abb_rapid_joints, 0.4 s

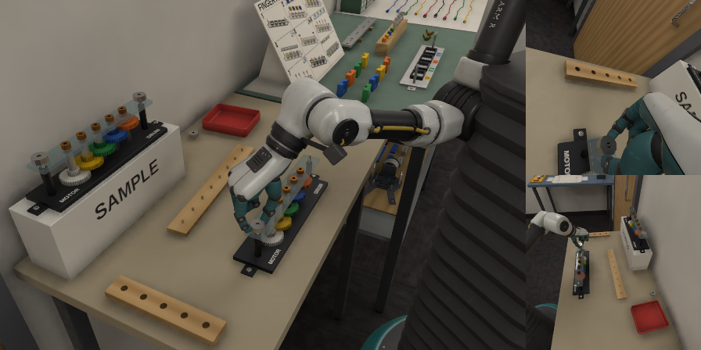R joints 11 -4 95 -4 -69 -1, 506 -208 87, 0 -1 -100, 100 0 0, 10, tips 11 29 124, 16 63 125, 7 45 63, -11 43 56, -22 42 51. Torso joints 450. Base. Camera 765 300 608, -38 -71 -59, -88 47 0
MoveAbsJ [11.2,-4.1,95.4,-4.4,-69.5,-0.5], vmax, fine, tool0;
g_MoveTo 9.6;
Set_thumb [11.4,29.4,123.7];
Set_index [16.0,62.6,125.0];
Set_middle [6.6,45.5,62.5];
Set_ring [-10.6,42.8,56.1];
Set_little [-21.9,41.8,50.8];
Set_torso [450.3];
Set_base [0.0,0.0,0.0];

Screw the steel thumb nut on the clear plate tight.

g_MoveTo 10.5;
Set_thumb [11.1,27.3,123.8];
Set_index [16.0,64.5,124.9];
Set_ring [-10.8,43.0,56.1];
Set_little [-21.5,41.8,50.7];
Set_base [0.0,0.1,0.0];
